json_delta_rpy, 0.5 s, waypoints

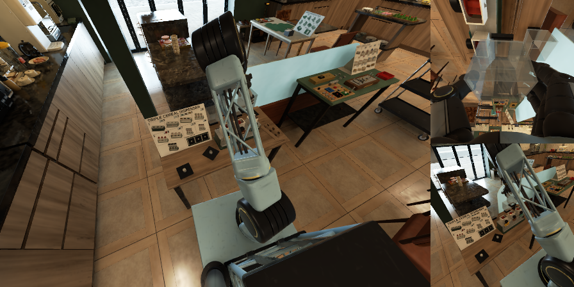R 777 -291 321, 5 -41 -91, 99 12 0, 90, tips 0 -60 176, 30 53 178, 0 53 178, -30 53 178. Base. Camera 11 181 938, 57 -18 -80, -30 -96 0

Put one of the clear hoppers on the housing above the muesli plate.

{"arm": {"position": {"x": -68.6, "y": -45.7, "z": -4.0}, "rotation": {"roll": -0.6, "pitch": 0.2, "yaw": 0.1}, "grip": 0.49, "thumb": {"thumb_x": 0.0, "thumb_y": 26.8, "thumb_z": -1.9}, "index": {"index_x": 0.0, "index_y": -16.6, "index_z": -1.1}, "middle": {"middle_x": 0.0, "middle_y": -14.7, "middle_z": -1.1}, "ring": {"ring_x": 0.0, "ring_y": -15.6, "ring_z": -1.1}}}
